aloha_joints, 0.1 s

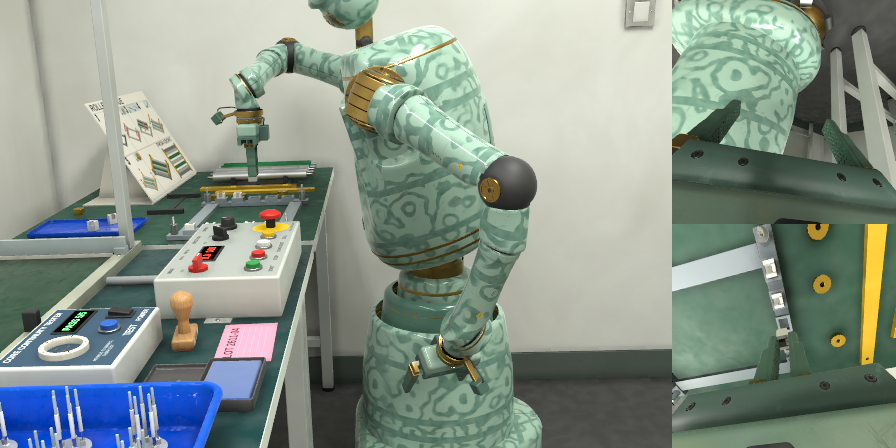R joints 127 44 -110 127 125 -92 109, 435 -164 848, 0 0 -100, -1 -100 0, 13. L joints -48 43 -19 96 141 -21 30, 28 258 485, 23 -59 -78, 93 37 -1, 110. Torso joints 167. Base. Camera 140 1589 1165, 5 -97 -25, -100 -4 -4
[-0.846, 0.758, -0.327, 1.678, 2.462, -0.371, 0.530, 1.00, 2.222, 0.759, -1.915, 2.225, 2.188, -1.602, 1.898, 0.12, 0.167, 0.000, 0.000, 0.000]

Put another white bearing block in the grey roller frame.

[-0.847, 0.757, -0.325, 1.677, 2.462, -0.372, 0.529, 1.00, 2.223, 0.757, -1.916, 2.225, 2.189, -1.603, 1.899, 0.06, 0.167, 0.000, 0.000, -0.010]
